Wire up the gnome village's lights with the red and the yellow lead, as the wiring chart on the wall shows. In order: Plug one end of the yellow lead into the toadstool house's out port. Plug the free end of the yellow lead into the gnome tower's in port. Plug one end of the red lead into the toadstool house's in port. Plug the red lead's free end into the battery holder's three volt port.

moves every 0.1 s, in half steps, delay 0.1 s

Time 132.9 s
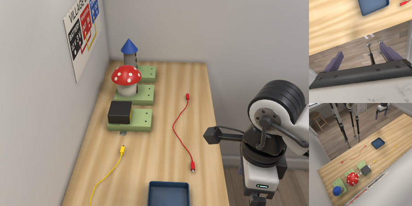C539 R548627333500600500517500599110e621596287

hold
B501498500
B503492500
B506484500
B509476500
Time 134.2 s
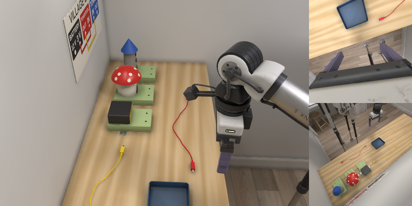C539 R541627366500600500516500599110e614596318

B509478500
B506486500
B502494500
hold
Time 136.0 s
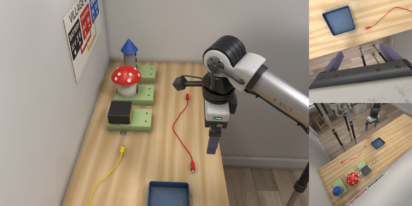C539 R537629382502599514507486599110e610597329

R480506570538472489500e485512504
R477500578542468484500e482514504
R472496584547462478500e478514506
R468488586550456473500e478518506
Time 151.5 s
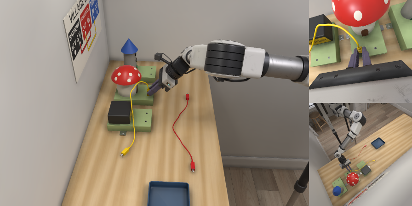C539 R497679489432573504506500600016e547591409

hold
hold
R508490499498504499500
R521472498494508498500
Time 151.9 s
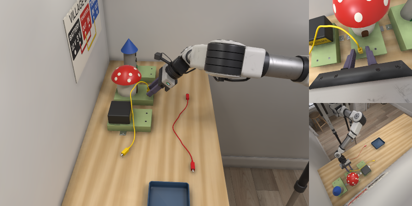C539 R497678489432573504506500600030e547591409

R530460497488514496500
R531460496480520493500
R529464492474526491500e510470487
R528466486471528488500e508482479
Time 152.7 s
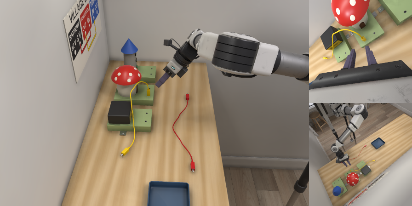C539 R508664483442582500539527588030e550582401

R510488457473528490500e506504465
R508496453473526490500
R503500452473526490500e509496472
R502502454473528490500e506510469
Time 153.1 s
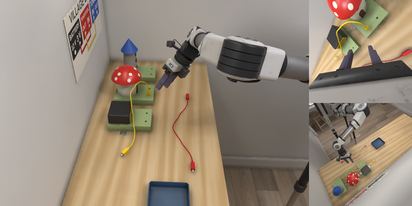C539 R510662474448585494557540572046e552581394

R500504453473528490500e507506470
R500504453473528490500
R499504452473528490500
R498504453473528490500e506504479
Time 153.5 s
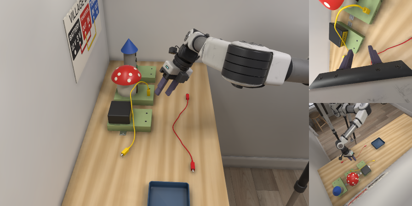C539 R510663464453587488573546550046e553582388

R496506452473528490500e504516475
R496508452473528490500
R493506452473528490500
R491506456473528490500
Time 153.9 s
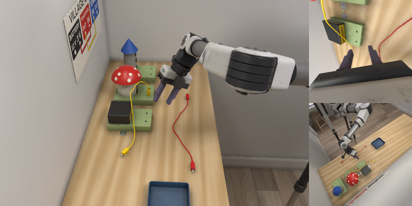C539 R509664454457588480585547524046e555583383

R486508455473526490500e503500492
R484510455472526491500e501516486
R481510456472528491500e500514490
R478510459473528490500e501500498
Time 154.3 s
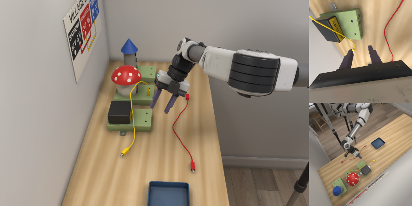C539 R506666444458586471590543497046e556583381

R476510462473528490500
R474512465473528490500
R471512466473528490500
R468512469474528491500
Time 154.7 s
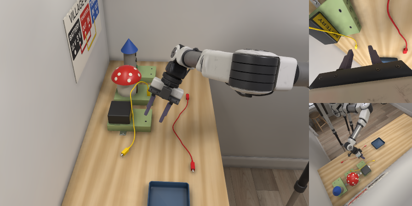C539 R501668436458583462590532470046e556583381

R467512470474528491500
R466512472473528490500
R464512475472528491500
R462514474472528491500e490516513
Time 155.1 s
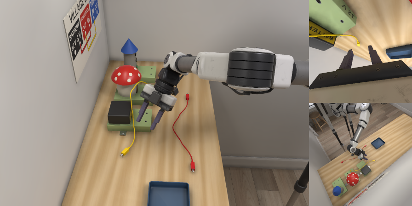C539 R494671430456578455583517448046e555583384

R464514475474526491500e493524500
R465514476479522492500
R473510480485516494500
hold
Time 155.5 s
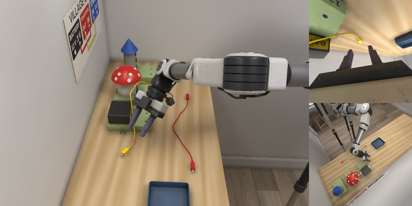C539 R486674425452573450573501432046e553586385

hold
hold
R490512490500500500484
R480526480500498500500
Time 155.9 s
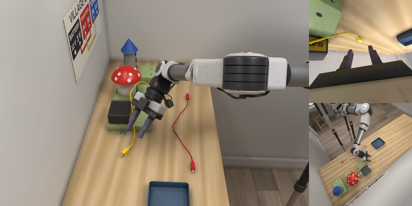C539 R485674424452572450572500431046e553587386

R473540472
R472546471499498502500
R473548472
R480544477502498501500
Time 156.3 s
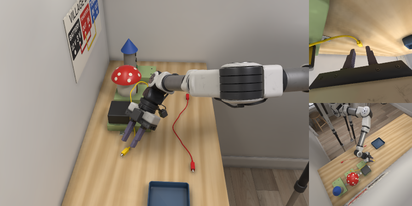C539 R480682419453572449573499432030e552592385

R486534485
R493524492
R497512498
Re498498506
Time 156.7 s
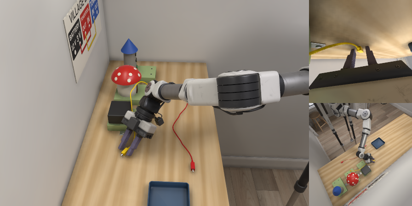C539 R477688416453572449574500432030e551598385

hold
hold
R502506501
R504500505
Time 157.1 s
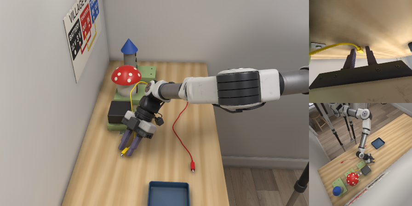C539 R477688416453572449574500432030e551597386

R505500506
R504502505
hold
hold
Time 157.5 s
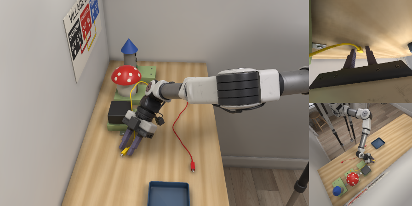C539 R478688417453572449574500432030e551597385

R500502503500500500470
hold
hold
hold
hold
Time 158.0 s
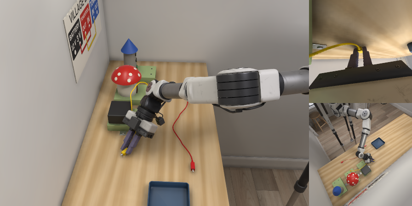C539 R478688417453572449574500432012e551597386

hold
R500498500
R500480500504498501500
R502458504508492503500
R513440510514486505500
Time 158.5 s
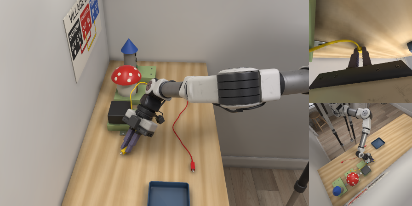C539 R478685417453572450574502433012e551596385

R526436519520480507500
R541446528524476511500e516466479
R550462533524476511500
R536480522516484505500
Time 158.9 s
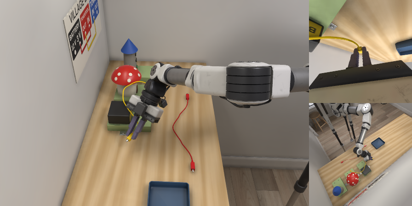C539 R485674422455577454583516446012e554589381

R514494508
hold
hold
hold
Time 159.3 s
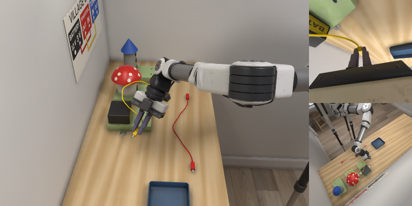C539 R488672424457578456585519451012e555588379

R519498512505494504500
R539496524512488507500
R556494535520480507500
R564494538524476508500
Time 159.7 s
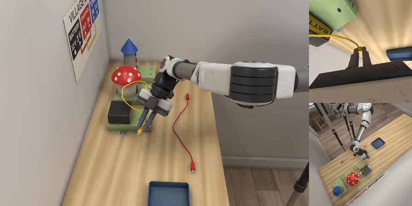C539 R493671427456580458587525457012e555588378

R566496542527474510500e506502489
R566496542527472510500
R564494548527472510500
R559496555527472510500
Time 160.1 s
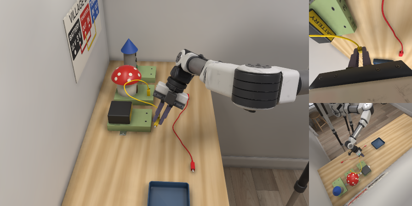C539 R507670436457584466590538481012e557588375

R549496562527474510500
R538496569527474510500e485518524
R527496573527472510500e480520533
R519498577528472509500e478528539
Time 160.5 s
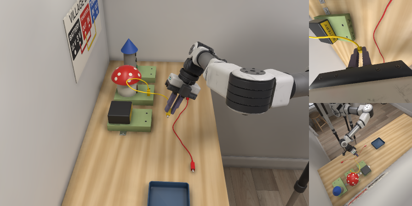C539 R517669449456586474588547507012e555592377

R510498580528474509500e479530542
R504498581527474510500e480526547
R501498581528474513500
R500498580529474512500
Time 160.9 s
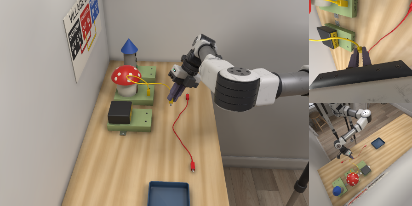C539 R519669466454587483580549534012e550598386

R501498578527474510500
R501498578527472510500
R503498580528472513500e487524553
R503498580529474512500e489522557
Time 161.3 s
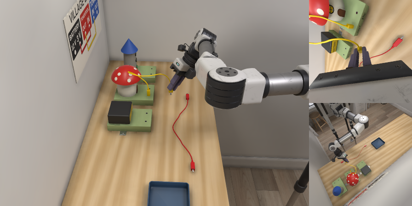C539 R519669483449586490567546558012e547605397

R501498578527474510500e491522558
R501498578527474510500
R504500578528474513500
R504498578528474513500
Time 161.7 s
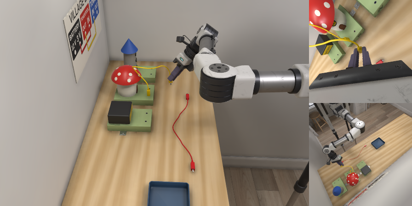C539 R520668499444582497550537578012e545610410

R501500578527474510500e502520567
R494502578527474510500
R485506574529474512500
R475510569529474512500
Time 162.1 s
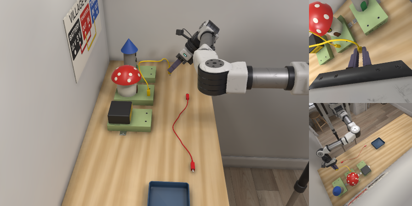C539 R519668516437578501531524592012e546615424

R457514558529474512500
R442518541526474512500e510520537
R432518527523478510500
R431514518518484509500
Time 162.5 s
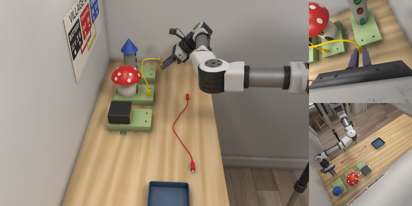C539 R510672527430572503511507599012e548621434

R443512509511490506500
R458508503
R477502500
R490500500
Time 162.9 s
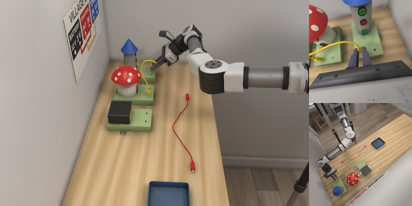C539 R499674529428569503504500600012e549624437

hold
hold
hold
hold
R502508501
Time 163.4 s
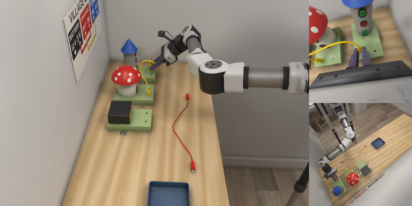C539 R499674529428569503505500600012e549624438

R503514502e502502501
R502518501e502502501
R500516500
R501518498
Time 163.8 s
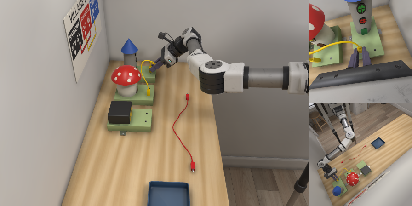C539 R499677529428569503505500600012e550624438

R500520500
R500524500
R500528500
R497528500
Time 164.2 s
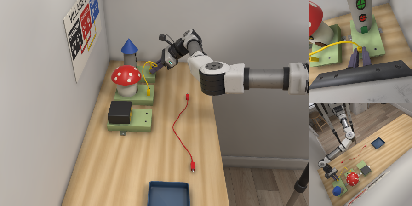C539 R499679529427568503505500600012e550626438

R497518500
R497508500501500496500
R498498499
R498496499
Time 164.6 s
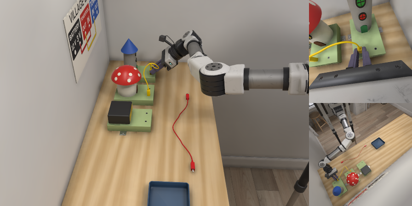C539 R499679529427569503505500600012e550626438

hold
hold
R500496500500500500518
hold
hold
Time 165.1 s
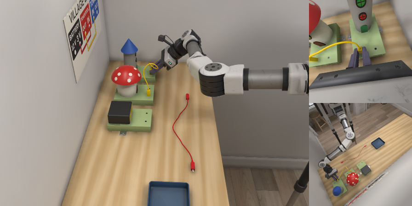C539 R499679529429570503505500600012e550626438

hold
hold
hold
R507492500501498498500
R520474500505496496500e495484496
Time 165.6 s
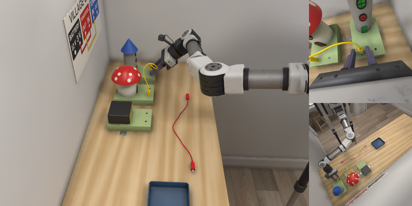C539 R499679529428570503505500600030e550626438

R530464497510490490500
R534464495515484484500
R532470494520480477500
R532472491522478477500
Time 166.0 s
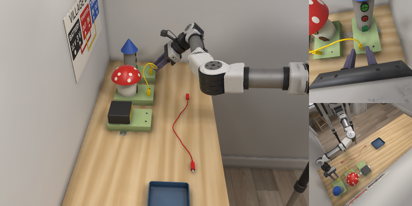C539 R505672529433574504498493600030e549624436

R531474486522478477516
R532478484522478477500
R533480480521478476500
R531484476521478476500e498514469
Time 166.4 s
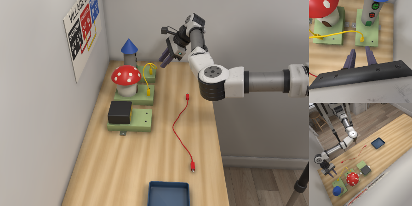C539 R511667526446584507480479596030e549626432

R529486472522478477500
R527490470522478477500
R527496468521478476500
R525498466521480476500
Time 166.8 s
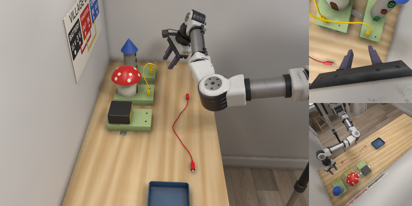C539 R518664520459590513460469586046e549631425

R522500464522478477500
R520502463522478477500
R519504464522478477500e515540454
R519506464521478476500
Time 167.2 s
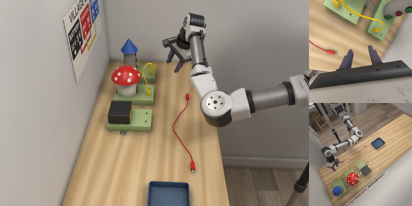C539 R523664513472593523442465573046e551640416

R519506464521478476500
R519506464522478477500
R519506464522478477500
R519508464522480477500
